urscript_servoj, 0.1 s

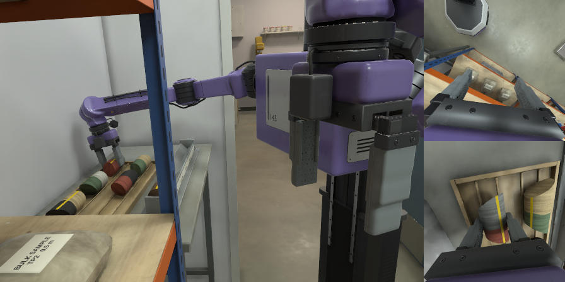R joints 76 56 100 55 -52 -117 -29, 544 -497 41, -19 8 -98, -90 40 20, 51. L joints 135 97 77 126 0 -164 108, 330 401 270, 0 0 -100, 0 100 0, 94. Torso joints 758. Base. Camera 527 618 403, -30 -91 -27, -94 33 -5
servoj([1.3206, 0.9824, 1.7534, 0.9512, -0.9142, -2.0386, -0.5116]) # right
rq_move(117) # right
servoj([2.3535, 1.6928, 1.3406, 2.1974, -0.0028, -2.8645, 1.8818]) # left
rq_move(0) # left
set_torso([0.758])
set_base([0.000, 0.000, 0.0000])

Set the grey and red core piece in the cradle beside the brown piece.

servoj([1.3098, 0.9730, 1.7687, 0.9374, -0.9175, -2.0519, -0.5075]) # right
rq_move(139) # right
servoj([2.3548, 1.6919, 1.3380, 2.1968, -0.0058, -2.8615, 1.8795]) # left
set_base([0.000, 0.000, 0.0001])
